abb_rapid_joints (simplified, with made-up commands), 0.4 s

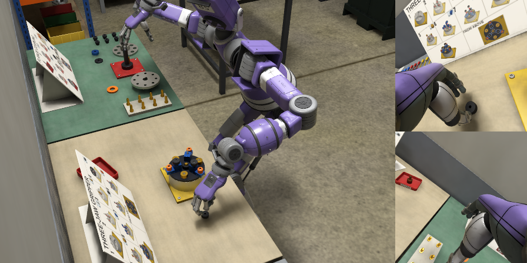R joints 133 49 -54 126 -94 113 -109, 422 -156 333, 0 0 -100, 100 0 0, 96, tips 15 -12 123, 21 106 124, 4 106 125, -13 107 122. L joints 135 97 -112 99 69 -48 30, 460 543 57, 0 0 -100, -94 -33 0, 39, tips 15 -20 124, 24 -74 125, 6 -74 125, -10 -41 66. Torso joints 365. Base. Camera 888 1447 1211, -32 -70 -64, -90 43 -2
T_ROB_R: MoveAbsJ [133.4,49.0,-54.2,125.6,-93.7,112.7,-109.2], v10, fine, tool0;
T_ROB_R: g_MoveTo 96.0;
T_ROB_R: Set_thumb [14.9,-11.9,123.1];
T_ROB_R: Set_index [21.1,105.6,124.2];
T_ROB_R: Set_middle [3.9,106.2,125.3];
T_ROB_R: Set_ring [-12.6,106.7,121.6];
T_ROB_L: MoveAbsJ [134.7,96.8,-112.3,98.9,69.0,-48.0,30.2], v10, fine, tool0;
T_ROB_L: g_MoveTo 38.8;
T_ROB_L: Set_thumb [14.9,-19.9,124.2];
T_ROB_L: Set_index [24.0,-73.6,125.4];
T_ROB_L: Set_middle [5.9,-73.8,125.4];
T_ROB_L: Set_ring [-9.9,-40.6,66.3];
Set_torso [365.2];
Set_base [0.0,0.0,0.0];

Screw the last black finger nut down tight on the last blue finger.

T_ROB_L: MoveAbsJ [130.5,94.9,-115.7,97.0,66.5,-40.7,33.9], v100, fine, tool0;
T_ROB_L: g_MoveTo 44.1;
T_ROB_L: Set_thumb [15.0,-17.1,124.2];
T_ROB_L: Set_index [24.0,-76.1,125.3];
T_ROB_L: Set_middle [5.9,-76.3,125.4];
T_ROB_L: Set_ring [-9.9,-40.6,65.5];
Set_base [-0.1,0.0,0.0];
